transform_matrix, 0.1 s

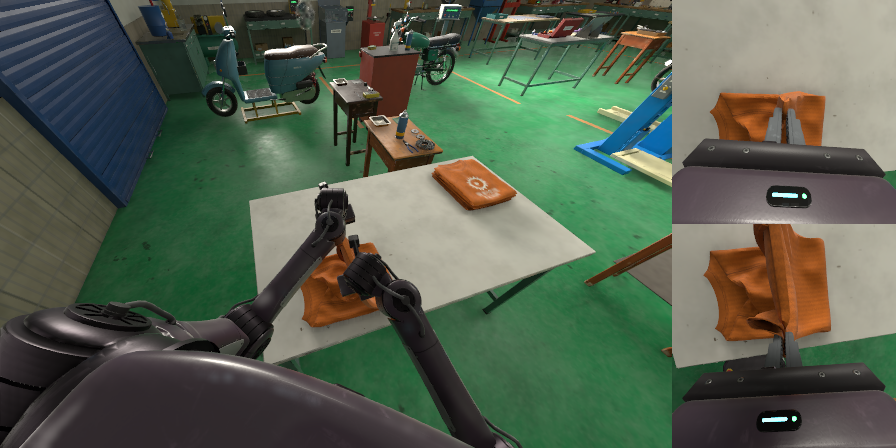R 420 64 216, 35 8 -93, 57 -81 14, 4. L 588 193 216, 35 7 -93, 57 -81 15, 6. Base. Head 20 49. Camera 129 28 801, 62 23 -75, 34 -94 0
right matrix: 0.748 0.566 0.348 0.420 0.578 -0.812 0.077 0.064 0.326 0.144 -0.934 0.216; gripper: 0.004
left matrix: 0.746 0.569 0.347 0.588 0.583 -0.809 0.073 0.193 0.323 0.148 -0.935 0.216; gripper: 0.006
base: 0.000 0.000 0.000
head: 0.352 0.852

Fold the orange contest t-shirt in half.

right matrix: 0.739 0.541 0.401 0.413 0.583 -0.812 0.020 0.078 0.336 0.219 -0.916 0.204; gripper: 0.000
left matrix: 0.744 0.538 0.397 0.581 0.579 -0.815 0.021 0.207 0.335 0.214 -0.917 0.203; gripper: 0.005
head: 0.351 0.851
